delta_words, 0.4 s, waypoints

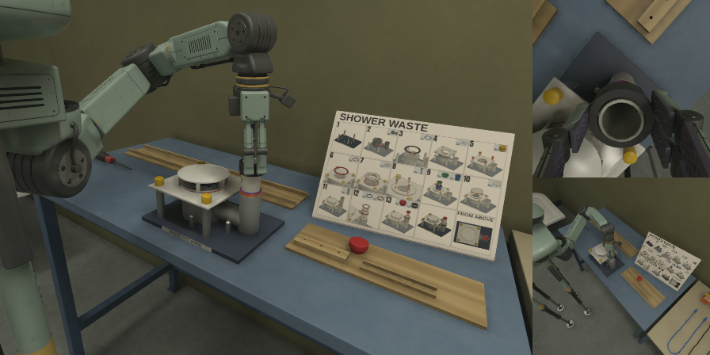R -13 216 626, 6 100 2, 17 1 -99, 56. Base. Camera 1252, 3 37 93, 100 -7 0

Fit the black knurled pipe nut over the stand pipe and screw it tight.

R down 3 tipleft 3 close 9 B500500500
